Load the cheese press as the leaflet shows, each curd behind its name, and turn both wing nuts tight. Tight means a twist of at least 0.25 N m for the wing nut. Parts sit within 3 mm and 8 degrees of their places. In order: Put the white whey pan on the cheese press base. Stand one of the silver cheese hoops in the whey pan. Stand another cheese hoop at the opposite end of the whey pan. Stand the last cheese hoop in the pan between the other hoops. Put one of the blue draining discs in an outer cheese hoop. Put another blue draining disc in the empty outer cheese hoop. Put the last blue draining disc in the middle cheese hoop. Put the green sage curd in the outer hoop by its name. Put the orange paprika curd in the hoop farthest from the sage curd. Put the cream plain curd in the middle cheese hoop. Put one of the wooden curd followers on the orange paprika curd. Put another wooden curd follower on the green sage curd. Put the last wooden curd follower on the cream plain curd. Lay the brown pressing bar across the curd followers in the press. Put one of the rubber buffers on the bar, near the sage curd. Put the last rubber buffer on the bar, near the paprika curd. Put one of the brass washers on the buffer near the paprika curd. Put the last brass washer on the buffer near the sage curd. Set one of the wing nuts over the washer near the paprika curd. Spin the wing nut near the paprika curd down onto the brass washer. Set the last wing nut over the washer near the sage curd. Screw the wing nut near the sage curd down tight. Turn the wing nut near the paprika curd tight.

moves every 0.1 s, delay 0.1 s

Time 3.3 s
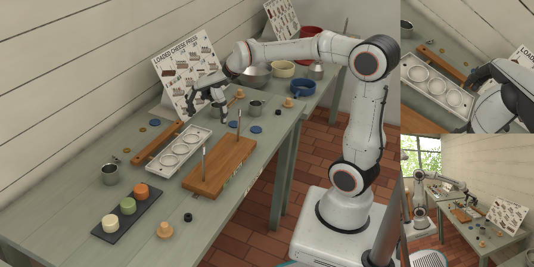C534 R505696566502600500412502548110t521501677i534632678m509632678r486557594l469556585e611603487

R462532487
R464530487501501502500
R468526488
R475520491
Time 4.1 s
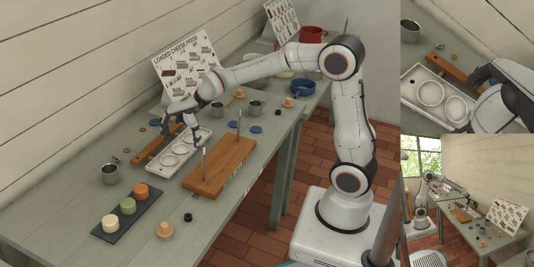C534 R483714559500600500413500549110t521501677i534632678m509632678r486557594l469556585e593607496

hold
hold
hold
R502498500
hold
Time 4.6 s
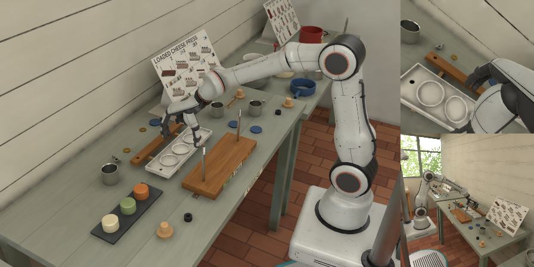C534 R483714559500600500413500549110t521501677i534632678m509632678r486557594l469556585e594607496

hold
hold
R500507500
R500514500
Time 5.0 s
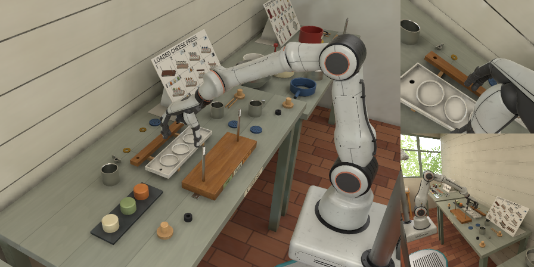C534 R483714559500600500413500549110t521501677i534632678m509632678r486557594l469556585e594607496

R500519499
R501518499
R501515500
R501510500
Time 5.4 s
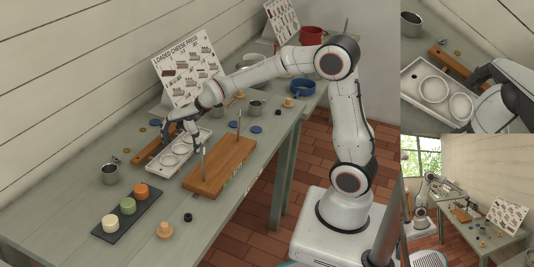C534 R483722559500600500413500549110t521501677i534632678m509632678r486557594l469556585e591608498

R501504500
hold
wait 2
Rt500502500i500496500m500495500
hold
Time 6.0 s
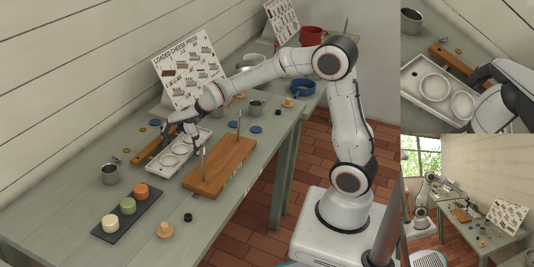C534 R483724559500600500413500549110t521501677i534632678m509632678r486557594l469556585e590608498

Rt500502500i500496500m500495500
Rt500502500i500502500m500495500
Rt500502500m500495500
Rt500502500m500501500
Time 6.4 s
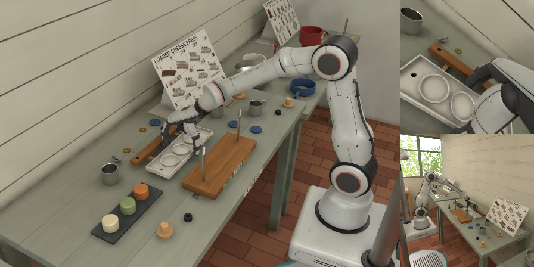C534 R483724559500600500413500549103t522503677i533628678m509627678r486557594l469556585e590608498

Rt500502500m500502500
Ri500501500
Rt500498500m500499500
Rt500508500i500496500m500494499r500500498l501500498
Rt500520500i499490501m500489499r500500496l501500496
Rt501528499i499486501m500487499r500500496l501501496
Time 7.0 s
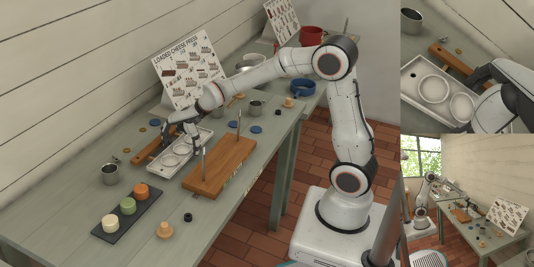C534 R483724559500600500413500549101t522505677i534630678m509625678r486557593l470556584e590608498

Rt501524499m500486499r500500496l501501496
Rt501526498i500489500m500483498r500500496l501501496
Rr500501496
Rt500526498r500501496l500501497
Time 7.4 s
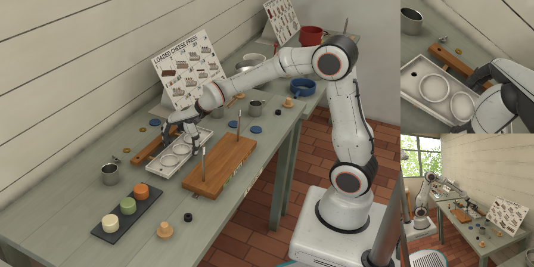C534 R483724559500600500413500549094t522509677i533625679m509625678r486557588l470557579e590608498

Rr500501496l500501497
hold
Rr500501497l500501497
hold
